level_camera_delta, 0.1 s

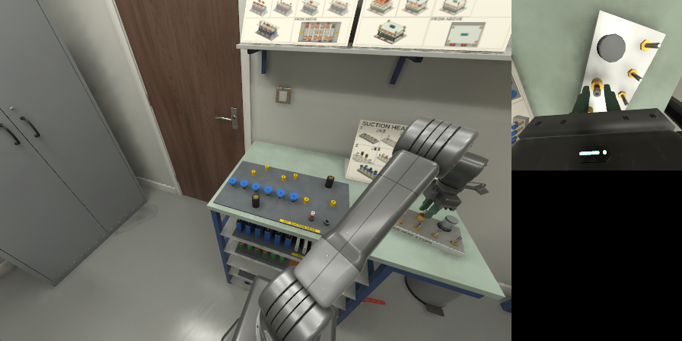R 657 581 468, 0 100 0, -22 0 -98, 27. Base. Camera 1533, 0 63 78, 100 0 0

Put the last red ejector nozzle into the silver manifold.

R495477500500500500500
